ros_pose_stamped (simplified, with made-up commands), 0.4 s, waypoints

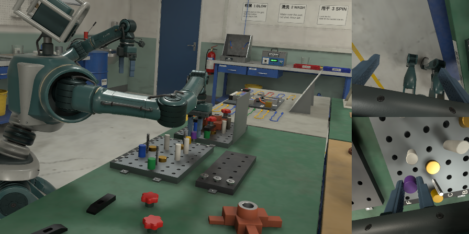R 508 -240 93, 0 0 -100, -57 82 0, 23. L 425 225 263, 0 0 -100, 0 -100 0, 110. Base. Camera -242 -1299 467, 51 82 -24, 85 -52 7
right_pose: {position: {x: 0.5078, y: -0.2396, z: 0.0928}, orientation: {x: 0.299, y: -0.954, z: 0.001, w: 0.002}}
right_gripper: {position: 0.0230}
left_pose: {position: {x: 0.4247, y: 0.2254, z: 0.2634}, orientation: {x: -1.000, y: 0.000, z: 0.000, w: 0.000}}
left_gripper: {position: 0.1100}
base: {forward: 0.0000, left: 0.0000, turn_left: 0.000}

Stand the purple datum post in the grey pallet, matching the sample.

right_pose: {position: {x: 0.4431, y: -0.0942, z: 0.0900}, orientation: {x: 0.299, y: -0.954, z: -0.001, w: 0.002}}
right_gripper: {position: 0.0001}
left_pose: {position: {x: 0.4246, y: 0.2253, z: 0.2634}, orientation: {x: -1.000, y: 0.000, z: 0.000, w: 0.000}}
